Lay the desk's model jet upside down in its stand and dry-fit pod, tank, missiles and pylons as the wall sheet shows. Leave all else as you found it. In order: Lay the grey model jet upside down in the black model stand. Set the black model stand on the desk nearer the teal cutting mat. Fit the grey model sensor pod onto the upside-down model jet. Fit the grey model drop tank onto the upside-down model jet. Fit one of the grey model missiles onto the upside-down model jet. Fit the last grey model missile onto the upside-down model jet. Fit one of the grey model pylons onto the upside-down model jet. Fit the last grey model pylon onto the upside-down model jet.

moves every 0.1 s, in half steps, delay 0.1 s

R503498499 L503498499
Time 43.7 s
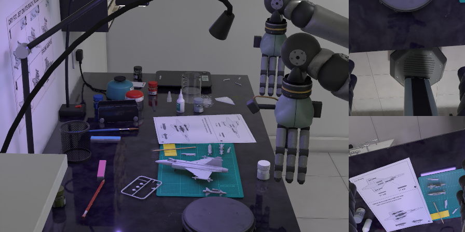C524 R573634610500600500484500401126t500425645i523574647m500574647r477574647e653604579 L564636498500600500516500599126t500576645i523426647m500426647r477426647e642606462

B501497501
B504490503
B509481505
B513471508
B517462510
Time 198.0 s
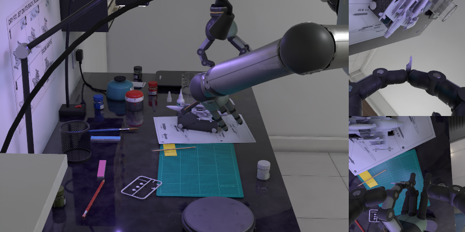C524 R539626617508599486597489477045t500468629i523602629m500531630r477602629e573537691 L534644608520541589456423546000t500511629i523407637m500493631r477402634e566575490

R510488497496500499500 L522480521527514531500
R510490497 L522478521527512531500
R508496496497502501500 L521478520527510531500
R508512494497502501500 L521478518527510533500
R509528493 L521480518527510533500
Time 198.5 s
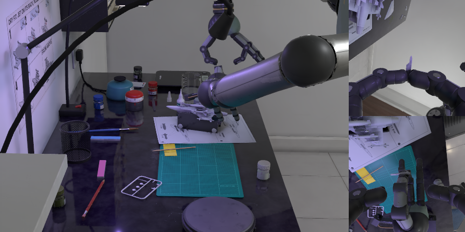C524 R540625616508598483596488476045t500468629i523602629m500531630r477602629e573538693 L540638613521524595487405527000t500511629i523407637m500493631r477402634e566580489

R506524494 L514486513518506521500
hold
R504500499 L504498501502500501500
hold
hold
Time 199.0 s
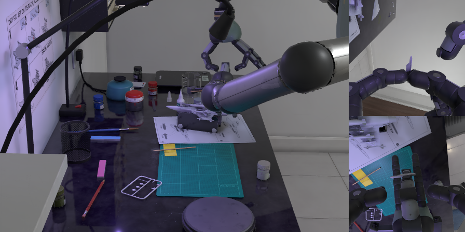C524 R541628615508598483596488476045t500468629i523602629m500531630r477602629e572539693 L542636615522518596496402519000t500511629i523407637m500493631r477402634e566582489

hold
R499512502496500501500
R499524502491502501500
R501528504489502500500
R502524501 L502498501
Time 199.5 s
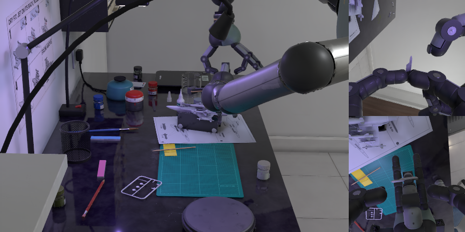C524 R541633615508597478596487476045t500468629i523602629m500531630r477602629e571544696 L542636615522518596496402519000t500511629i523407637m500493631r477402634e566582489

R501520496496500501500
R505516493
R503508497
hold
hold
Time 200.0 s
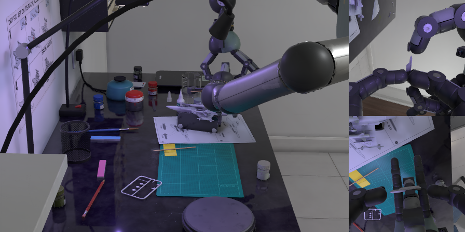C524 R541636615507597476596487476045t500468629i523602629m500531630r477602629e570546697 L542636615522518596496402519000t500511629i523407637m500493631r477402634e566582489

R504500501
R504502501
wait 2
Rt500504500m500498500
Rt500507500m500495500
Rt500507500
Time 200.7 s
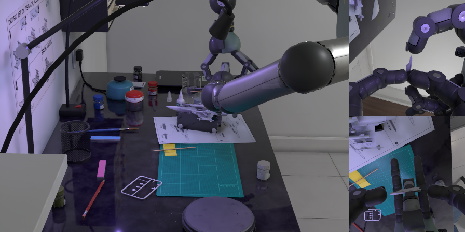C524 R541637615507597476596487476043t500469629i523602629m500530630r477602629e570546697 L542636615522518596496402519000t500511629i523407637m500493631r477402634e566582489

Rm500495500
Rt500498500m500495500
Rm500495500
Rm500495500
Rt500501499i500500501m500499499r500499501
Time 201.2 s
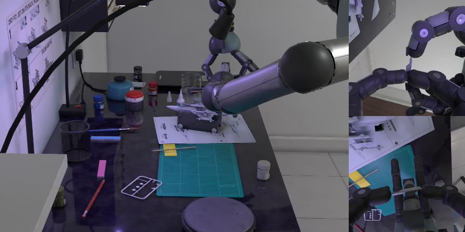C524 R541637615507597476596487476034t500472629i523602629m500523631r477602629e570546697 L542636615522518596496402519000t500511629i523407637m500493631r477402634e566582489

Rt500502499i500498502m500499499r500496504
Rt500504499i500496504m500498499r500495505
Ri500494505
Ri500494505
hold
